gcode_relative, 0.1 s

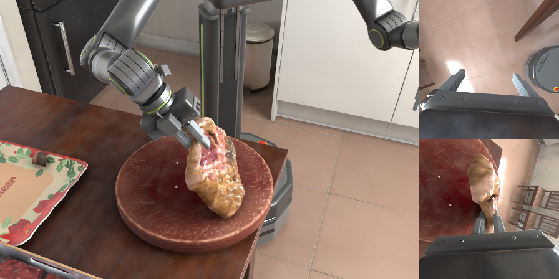R 569 -380 173, 24 53 -81, 35 74 58, 17. L 636 241 110, 19 -25 -95, -93 -35 -10, 110. Camera 1212 -645 754, -71 32 -63, 41 91 0

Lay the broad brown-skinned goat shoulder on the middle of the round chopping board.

T1 G91 G1 X-4.7 Y-10.1 Z-9.8 A0.0 B0.0 C0.0 S0.1
T2 G91 G1 X0.0 Y0.1 Z0.0
